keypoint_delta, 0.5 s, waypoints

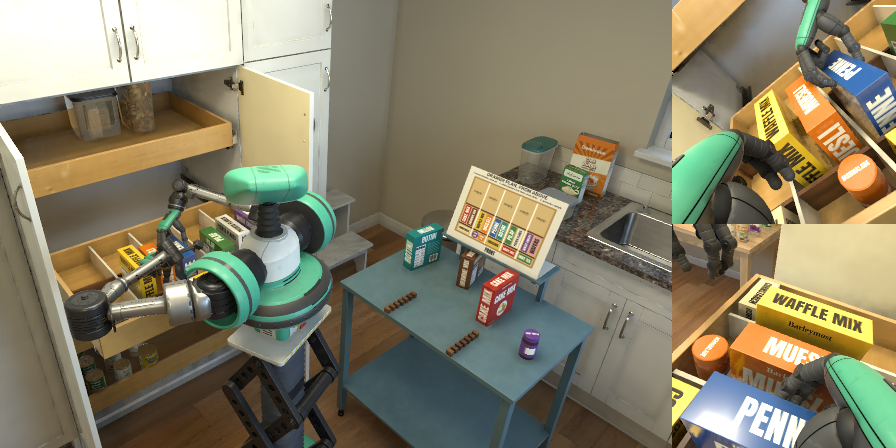R -535 1095 1667, 33 91 -25, -73 7 -68, 47, tips 16 14 125, 23 76 125, 7 76 124, -10 43 56, -22 41 51. L -520 1055 1423, -11 98 13, 65 17 -74, 40, tips 15 -19 125, 24 -74 125, 6 -74 125, -10 -40 66, -22 -39 60. Base. Camera 2153, 2 50 86, 100 -4 0

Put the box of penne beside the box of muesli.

R500510499488501490510499510t501525496i499490498m499488496r500500500l500500500 L500500499505501496496498506t500505500i500495500m500495500r500500499l500500500 B500500500
